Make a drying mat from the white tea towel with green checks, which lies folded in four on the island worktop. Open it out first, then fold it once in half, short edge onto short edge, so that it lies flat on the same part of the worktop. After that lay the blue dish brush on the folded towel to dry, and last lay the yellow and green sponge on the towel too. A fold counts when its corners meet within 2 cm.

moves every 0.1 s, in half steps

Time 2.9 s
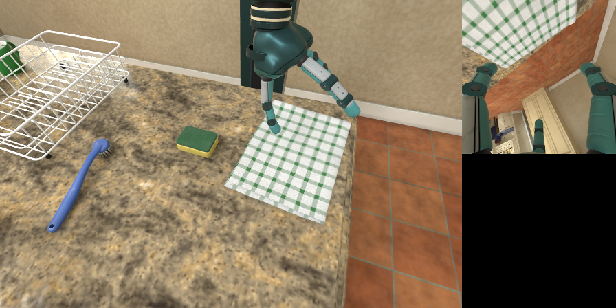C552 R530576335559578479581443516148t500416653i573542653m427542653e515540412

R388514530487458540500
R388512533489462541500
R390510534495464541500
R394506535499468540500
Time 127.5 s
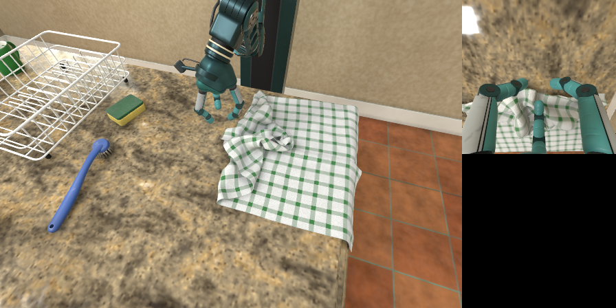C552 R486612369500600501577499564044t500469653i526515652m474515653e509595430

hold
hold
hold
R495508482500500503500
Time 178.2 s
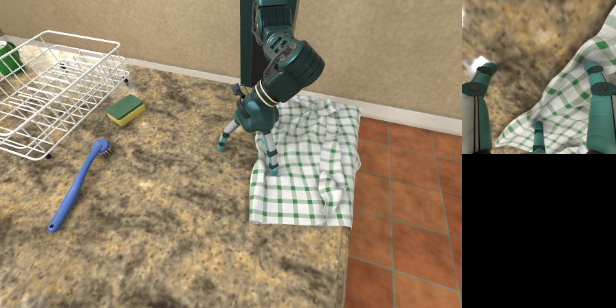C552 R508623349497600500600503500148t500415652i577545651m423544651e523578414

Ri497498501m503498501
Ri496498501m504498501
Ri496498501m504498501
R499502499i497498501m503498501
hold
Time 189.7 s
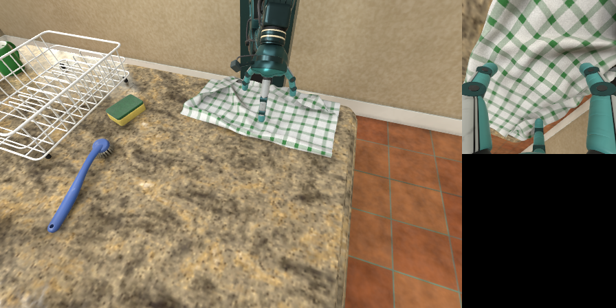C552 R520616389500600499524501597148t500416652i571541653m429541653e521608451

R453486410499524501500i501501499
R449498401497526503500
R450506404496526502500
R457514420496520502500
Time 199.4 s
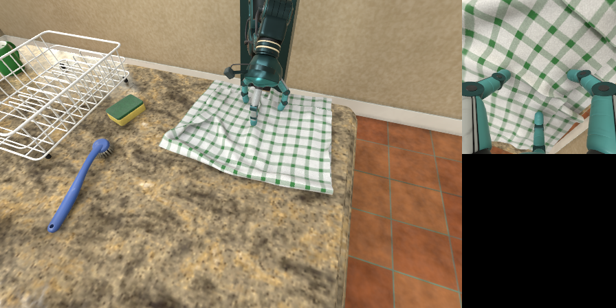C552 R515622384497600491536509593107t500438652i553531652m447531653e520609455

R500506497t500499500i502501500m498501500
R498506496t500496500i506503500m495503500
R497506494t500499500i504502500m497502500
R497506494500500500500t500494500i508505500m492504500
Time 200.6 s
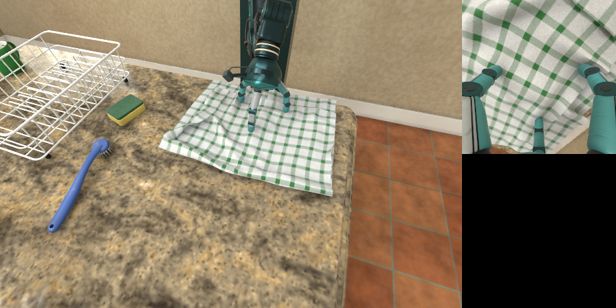C552 R514622381497600492536508593140t500424653i569540652m431540652e520608453

R498504496t500497500i504502499m496502499
R497504494t500494500i507504499m493504499
Rt500498500i505503499m496502499
R496502496t500495500i507504499m494504499
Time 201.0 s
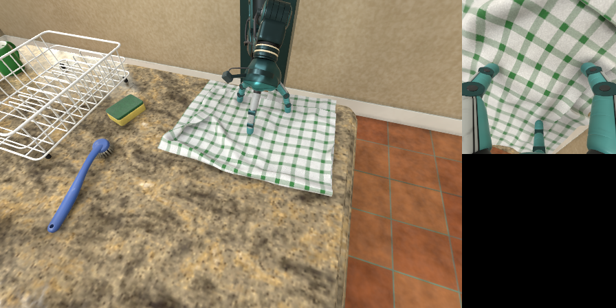C552 R514622381497600492536508593148t500419653i573542652m426543651e520608452

R498502496
Rm497502500
Rm500500501
Ri500500501m502499501
Ri499499500m503498501
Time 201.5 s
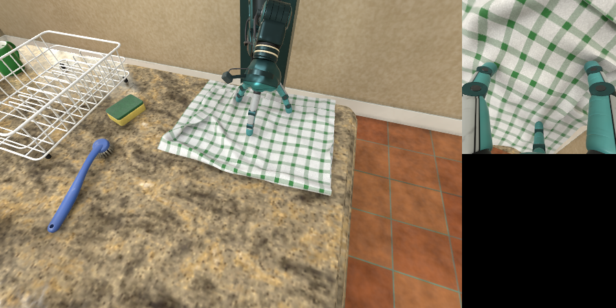C552 R514622380497600492536508593148t500415653i577545652m422545651e520608452

Ri498499500m504498501
Ri497498500m504498501
Rm504498502
Ri497498501m504498502
Ri497498501m504498502
Ri496498502m505497502
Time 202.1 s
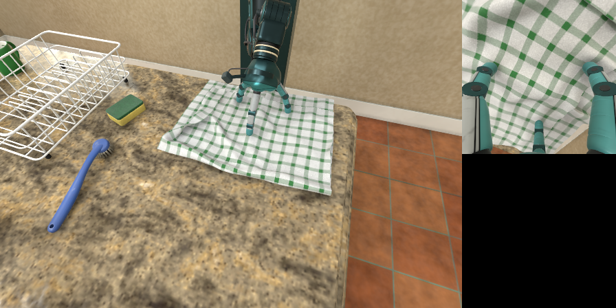C552 R514622380497600492536508593148t500416653i575543651m425543652e519608452

hold
hold
Ri496498502
R499498499m504498501
R499480499
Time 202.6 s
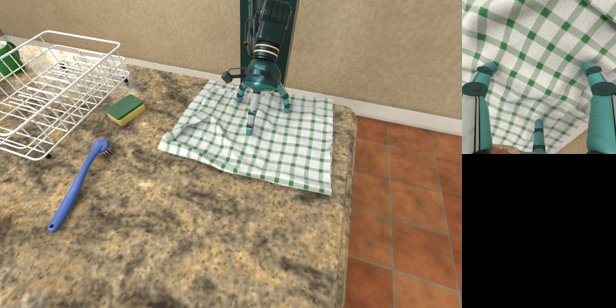C552 R514622380497600492536508593148t500416653i573542652m427542653e519608452

R497462500t500503500i495497500m504497500
R490454502500502500500t500509500i493496499m506497499
R482460505500504500500t500512500i492495499m509495499
R475476507500506500500t500510499i491495499m509495499
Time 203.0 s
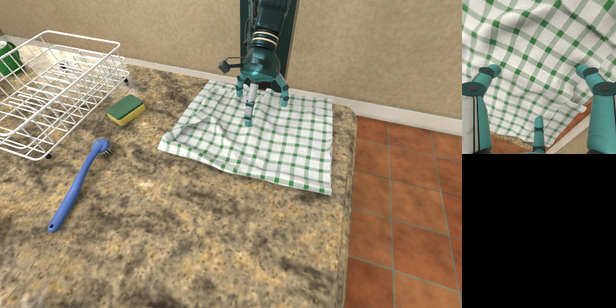C552 R512614380497600492537509592134t500424653i565537653m435537653e519606447

R472490507500508500500t500508500i490494500m510494500
R472498507503508500500t500506500i490494500m510494500
R472500507503508500500t500506500i490494500m511494500
R472502507500506500500t500506500i490494500m510494500
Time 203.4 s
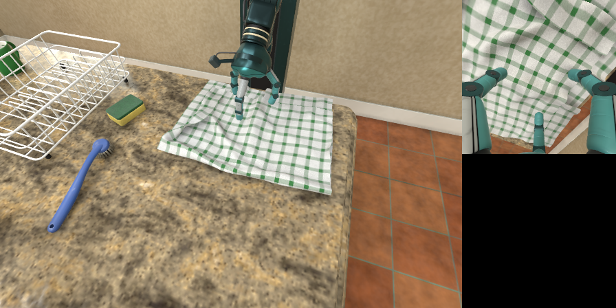C552 R506613382497600493542508590109t500434653i553531653m448530652e517606446

R472502507500506500500t500507500i490494500m510494500
R473502508500508500500t500508500i490494500m511494500
R473502508500508500500t500509500i491495500m504497500
R472502507500506500500t500509500i496498500m504498500
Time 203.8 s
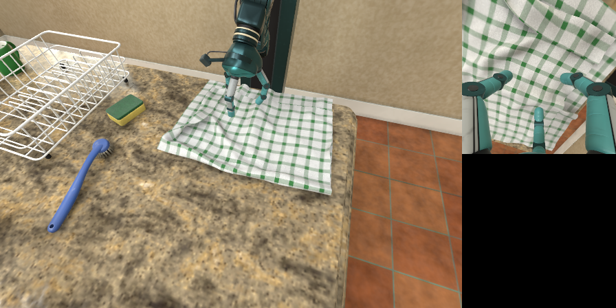C552 R501613383497600493546508588088t500441653i543525653m458524652e515606447

R472500507500506500500t500509500i497498500m503498500
R472500507501508501500t500510500
R472502507501508501500t500507499i489494498m511494498
R472502507500506500500t500518496i475486492m525486492
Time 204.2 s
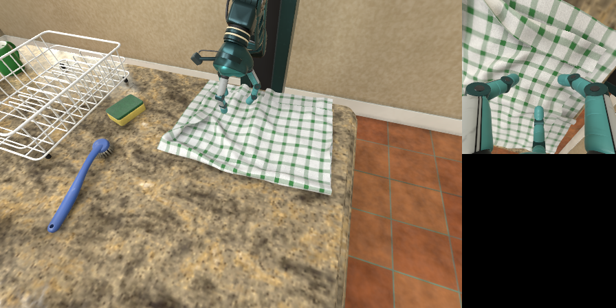C552 R495614385496600494551507586071t500454652i537521652m463521652e513606448

R472502507500506500500t500502500i498499500m501499500
R472502507500508500500t500498501i509505502m491505502
R472502507500508500500
R473502508500506500500
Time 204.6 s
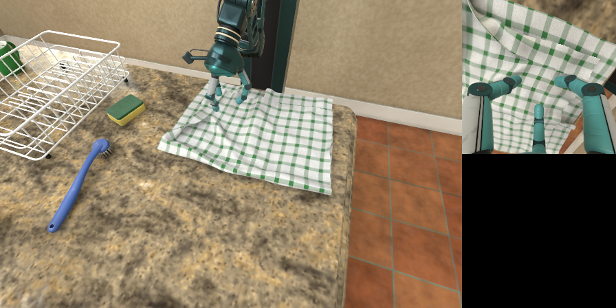C552 R489614386496600494555507583067t500457652i535520652m464521652e510606448

R476502508501506501500
R486500503t500499500
R494500500500502500500
hold
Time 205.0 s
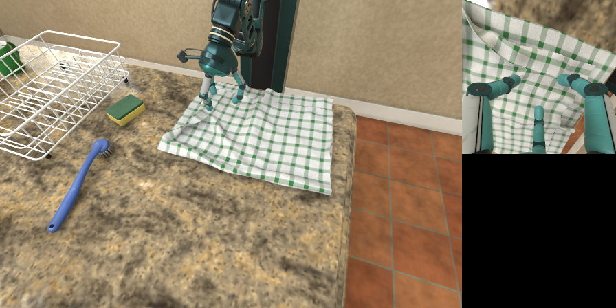C552 R486614387496600494557507582072t500456652i538522652m462522652e509606449

R500500500
R500502500
R499518501
R497532500501500501500
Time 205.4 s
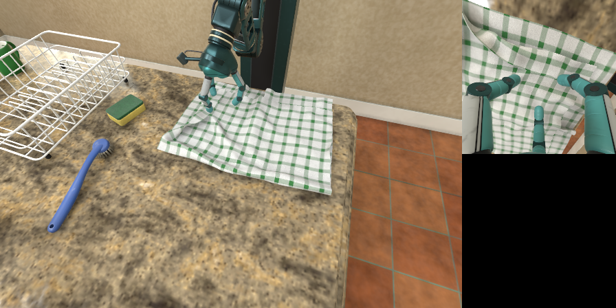C552 R485617387496600494558507581072t500456652i538522652m462522652e509607449

R497536500
R499530501
R499524501
R500520500t500497500i503501500m498501500
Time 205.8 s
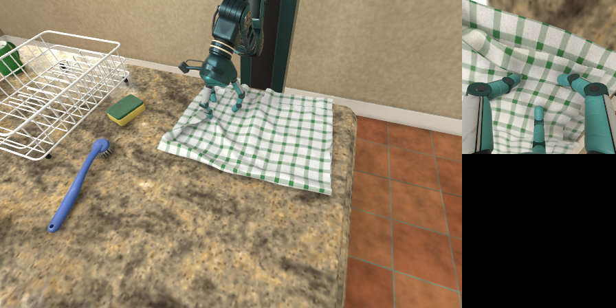C552 R485622387495600495558507582072t500456652i538522652m462522652e510608453

R497510500
R494508500t500497500i504502500m497502500
R493508499t500497500i506504501m494503501
R493508499
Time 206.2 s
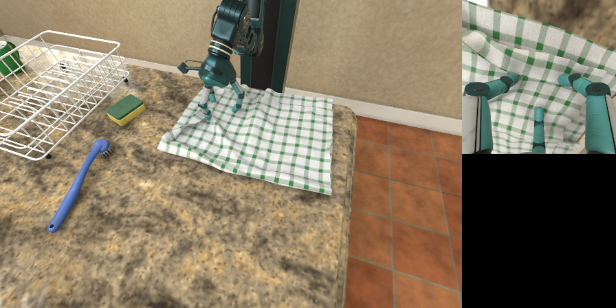C552 R484622387495600495558507581078t500452652i539523652m459524652e510608454

R492508500t500495500i510506501m492504501
R492508500t500498500i509505501m494504500
R492508500t500495500i513508501m490506500
R493508502t500498500i511506501m493504500
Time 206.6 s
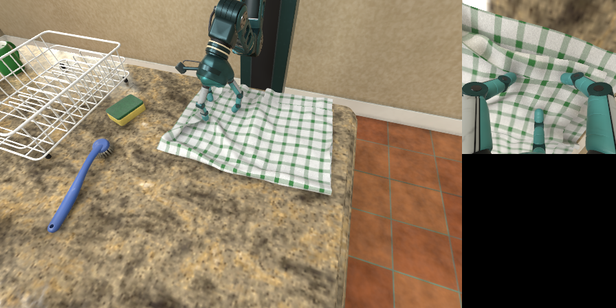C552 R483622387495600495558507582088t500447652i544525652m454526652e510608453

R493508502t500494500i515509500m489506500
R493508502t500498500i512507500m492505500
R493508502t500494500i516509499m488507499
R493508502t500497500i511506499m490506500
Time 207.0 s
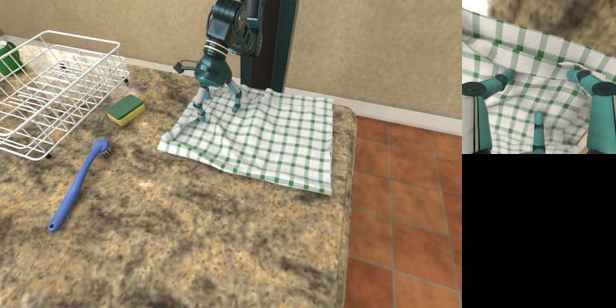C552 R481622387495600495558507581104t500443652i555532652m449530652e509608453

R493508502t500493500i512507499m487507499
R494508500t500496500i508504499
R496508502t500494500i508505499m488507499
R496508502i505503500
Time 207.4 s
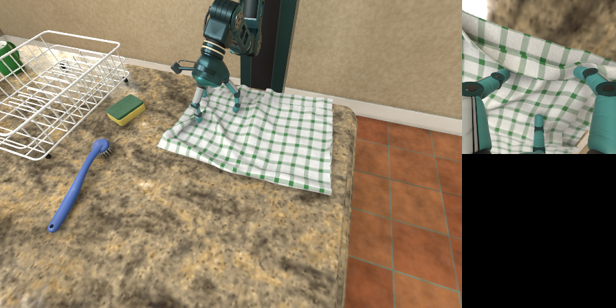C552 R480622388496600495558507581120t500436653i563536651m441534652e508608453

R496506502t500494500i505503500m489506499
R494506500
R494506500t500495500i505503499m490506498
R494506500t500495500i505503499m490506498
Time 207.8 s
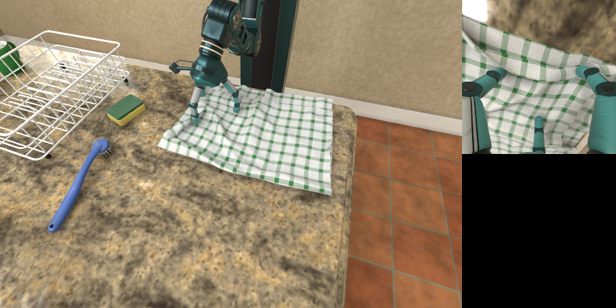C552 R479622388496600495558507581130t500430653i566538652m435537652e508608453

R494506500t500495500m490506498
R494506500t500496500i504503500
R494506500t500496500i505503500m492505498
R494506500t500496500i505503500m494503499
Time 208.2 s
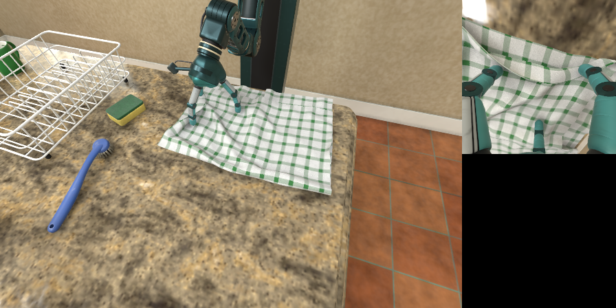C552 R478623388495600495557507582144t500424653i570540651m426542650e507608453

R493504502t500496500i505503500m496502499
R492504503t500496500m498501500
R492504503t500496500i505503500m498501500
R493504502t500496500i505503499
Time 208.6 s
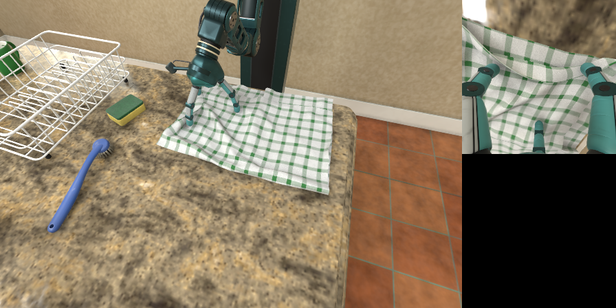C552 R476622388495600495558507581148t500419652i573542652m425543651e507608453

R493504502t500496500i506503499m497502500
R493506502m497501500
R494506500m499501501
Ri501500500
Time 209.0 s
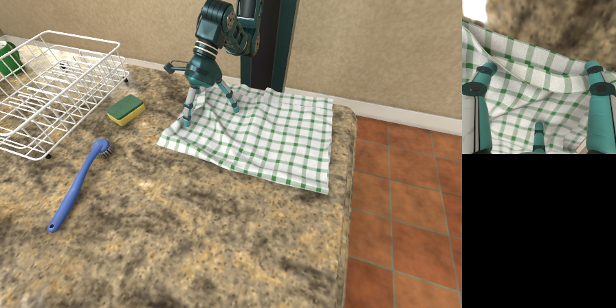C552 R475623388496600495558507582148t500416652i578545651m422545651e506608453

Ri497498501m503498502
Ri495497501m504498502
Ri495497501m505497502
Ri496497501m506497502
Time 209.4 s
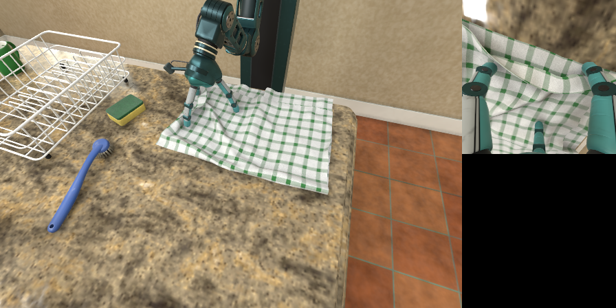C552 R475623388496600495558507582148t500416652i574543652m423545651e506608453

Ri497498501m506497502
Rm506496502
Rm506496502
Ri498499501m506496502
hold
Rm506497502
hold
hold
Rm505497502
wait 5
Rm504498503
hold
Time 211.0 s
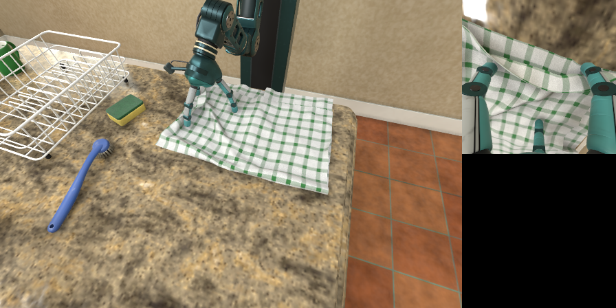C552 R475622388496600495558507581148t500416653i573542652m427542653e506608453

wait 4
Rm504498501
Ri500500501
hold
hold
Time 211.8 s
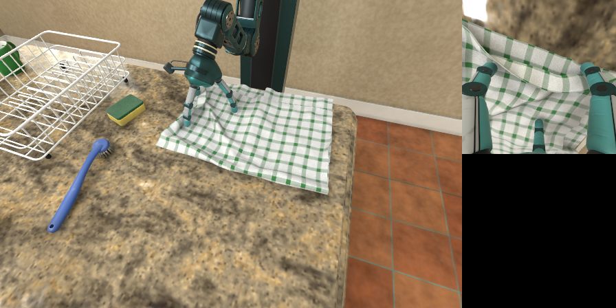C552 R475622388496600495558507581148t500416653i573542653m427542653e506608453

Ri499499500
hold
Rm504498501
R499502501503500500500t500502500i498499500
R497492500512502492500t500505501i494496502m507496502
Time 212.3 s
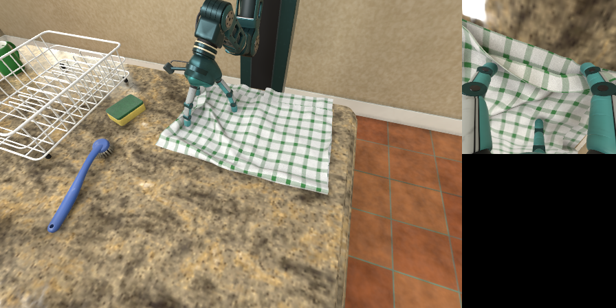C552 R475622388497600496558505582148t500417653i572541653m428541653e506607453

R494480503522504485500t500503500i498499500m502499500
R496476513525508482500t500504499i497498499m503498499
R500482524521510484500t500503501i497498501m503498501
R500490533512510490500t500515503i481489504m519489504
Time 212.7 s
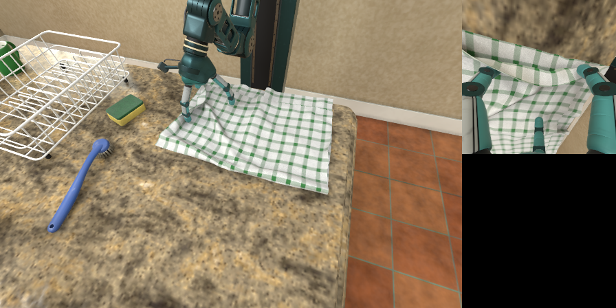C552 R475619391508599510561487578140t500422653i568539653m433539653e501603445

R499496537507508495500t500503500i498499500m502499500
R500500538504508498500i501500498m499501498
R499500537501508499500t500497498i505503497m495503497
R494500536501508499500t500501499i501500498
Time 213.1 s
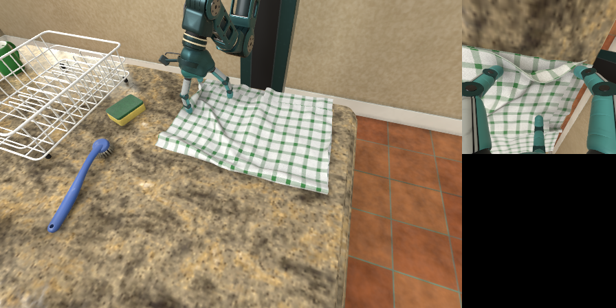C552 R475618400511599512566483573130t500426653i563537653m437536653e501604447

R491502536501508499500t500505499i498499499m502499499
R490502534503508500500t500507500i497498500m503498500
R487500534500508500500t500505500i496498500m503498500
R486500533499508501500i496498500m504498500
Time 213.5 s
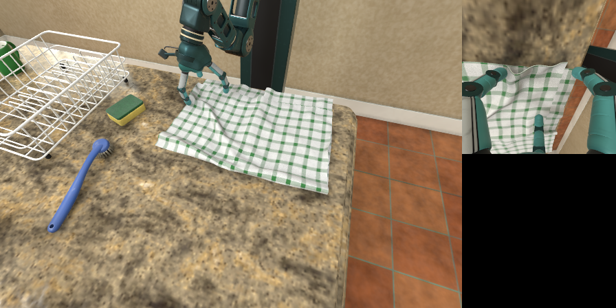C552 R472618407512599512570483570120t500433653i560534653m440535653e500606451

R489498533497508503500t500504500i494496500m506496500
R490486529495506509500t500508500i492495500m508495500
R492476523491506513500t500509500i494497500m505497500
R498470514486502515500t500507500i492495500m508496500
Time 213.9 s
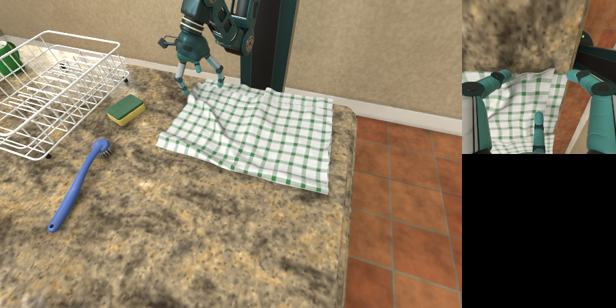C552 R470615412506600506574491567104t500441653i552530653m447530653e501607455

R503470506486500515500t500506500
R510478495490498510500t500505500i491495500m509495500
R515486487496496504500t500506500i494497500m509495500
R516494482499496501500t500506500m504498500
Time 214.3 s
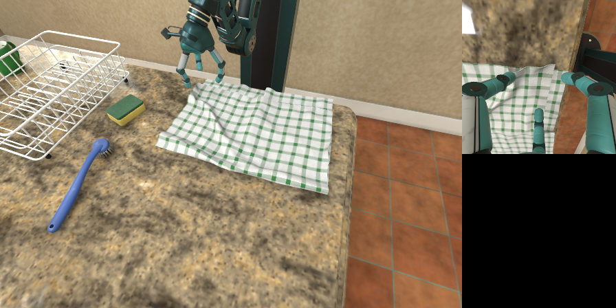C552 R472611411500600500573500569085t500448653i544525653m457525653e503608456

R516496482500496500500t500507500i496498500m504498500
R515498484500496500500t500504500i496498500m504497500
R514496485500496500500t500505500i496497500
R508498491t500502500
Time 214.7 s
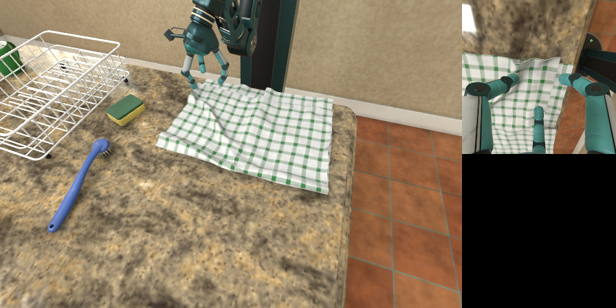C552 R475610407500600500571500570075t500454653i540523653m461523653e504607454

Rt500510498i488493497m512493497
Rt500502500i498499500m501499500
Rt500507499i492495499m508495499
R504500498t500498501i503502501m496502501
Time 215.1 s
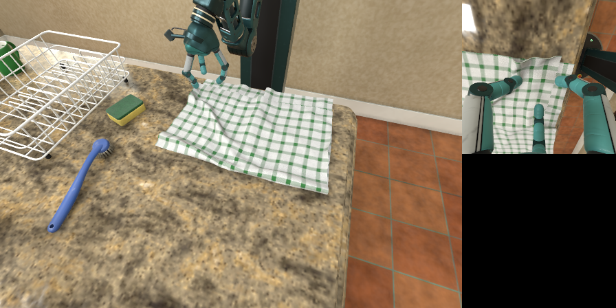C552 R475611407500600500571500570061t500460652i533519652m467519652e504607453

R522498488500494500500
R544498476500488500500t500499501i502501501m497501501
R568498462500484500500t500501500
R585498453500480500500t500503500i498499500m502499500
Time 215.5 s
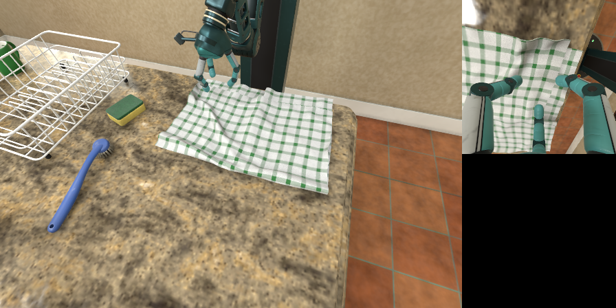C552 R486610402500600500565500576065t500459653i535520653m465520653e507607451

R591496448500478500500t500504499i495497499m505497499
R592496451500476500500t500509498i488493497m512493497
R594498454499476499500t500501500i498499500m502499500
R596500458499476499500t500507499i492496498m508495498
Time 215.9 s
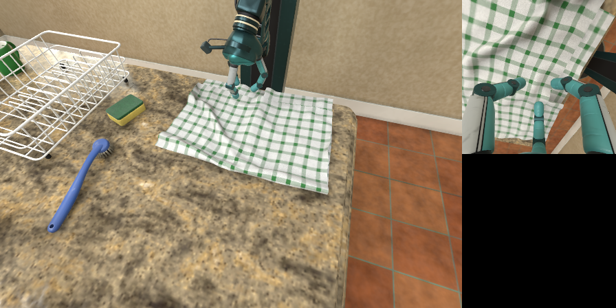C552 R505610392499600500551500586050t500465652i528516651m472516651e515605446

R598502462500476497500t500499501i503502501m497502501
R601500465500474497500t500501501i501501501m499501501
R601502468500474500500
R602502472500474500500
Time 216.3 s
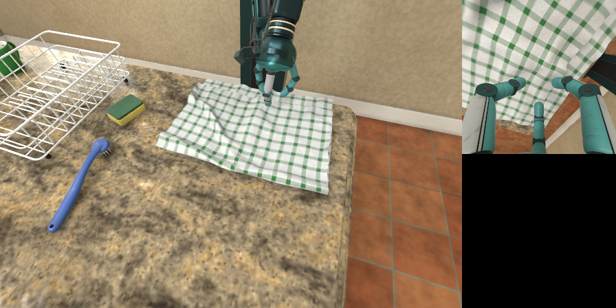C552 R525610385499600501535500594051t500466653i529517652m471517652e524604443

R602504475499474499500t500504499i495497499m505497499
R601504476499474499500t500502500i498499500m502499500
R598504476499476499500t500504499i496498499m504498499
R593502479500476497500t500507498i493496498m507496498
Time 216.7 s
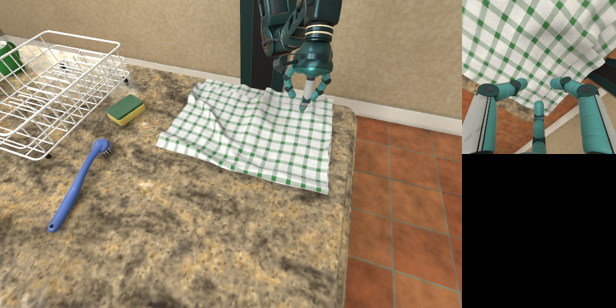C552 R546611380499600500518500598044t500469652i526515652m474515652e533601440

R574502484500480497500t500500501i501500500m499500500
R553502489499486499500t500498501i502501501m498501501
R527502495
Ri502501501m498501501
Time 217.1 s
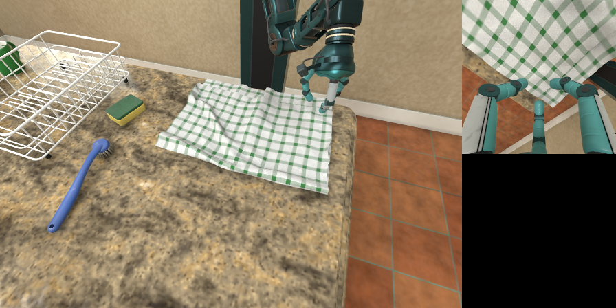C552 R555611378500600500509500600045t500469653i526515652m474515652e538599439

hold
hold
hold
R500504500
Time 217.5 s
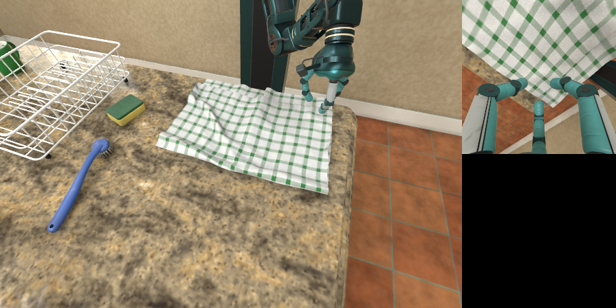C552 R555611378500600500509500600046t500469653i527515652m473515653e538599439

R503522500
R506542503
R504548504
R503542503
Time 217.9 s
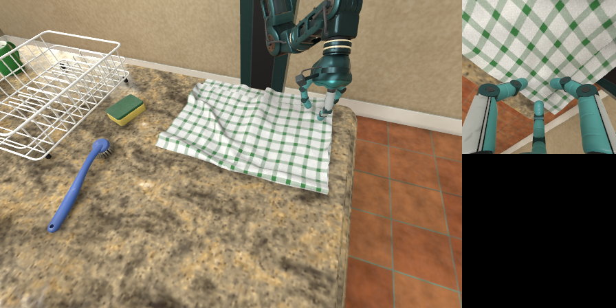C552 R556619378500600500509500600046t500469653i527515652m473515653e536602443

R501532501
R501526501
hold
R500506500
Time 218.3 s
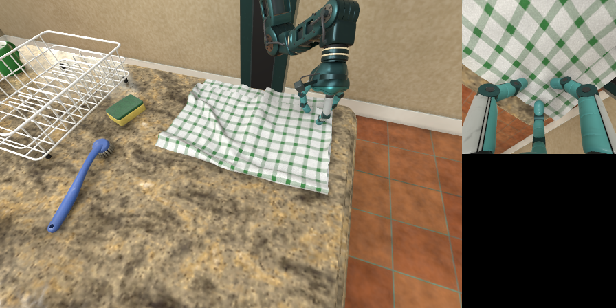C552 R556623378500600500509500600045t500469653i527515652m474515652e535603445

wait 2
Rt500503500i498499500m501499500
Rt500505500i496498500m504498500
Rt500505500
Rt500505500i496498501
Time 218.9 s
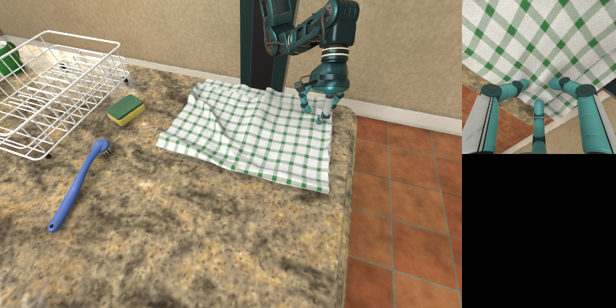C552 R556623378500600500509500600039t500473653i524514652m476514652e535603445

Rt500505500i496498501m503498501
Rt500505500i496498500m503498501
Rt500505500i495497500m504498501
Rt500505500i495497500m504497500
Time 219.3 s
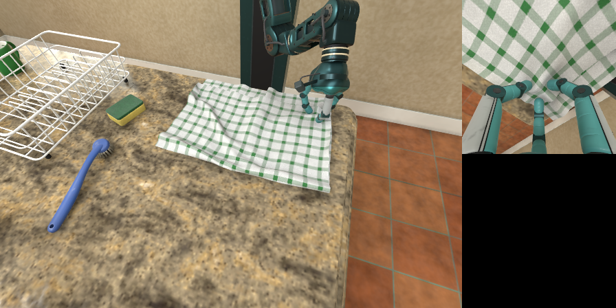C552 R556623378500600500509500600030t500478653i521512653m479512653e535603445

Rt500506500m505497500
Rt500506500i495497500m505497500
Rt500506500i495497500
Rt500506500i495497500m505497500
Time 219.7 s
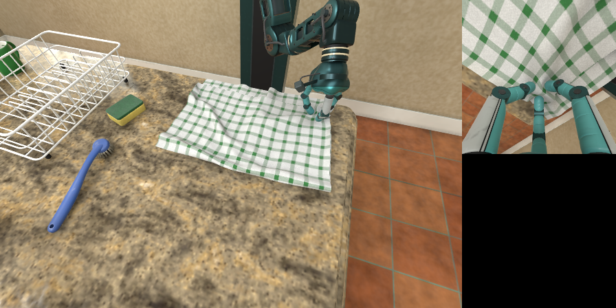C552 R556622378500600499509500600020t500484653i517510653m484509653e535603445

Rt500506500i494497500m505497500
Rt500507499i494497499
Rt500507499i494496499m506497499
Ri494497499m506497499
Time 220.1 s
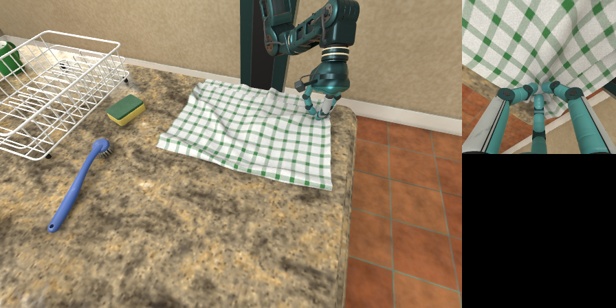C552 R556622378500600499509501600010t500489654i512507653m487508653e535603445

Rt500502499i495497500m501499500
Ri495497499
Ri495497499m501500499
Ri494497499
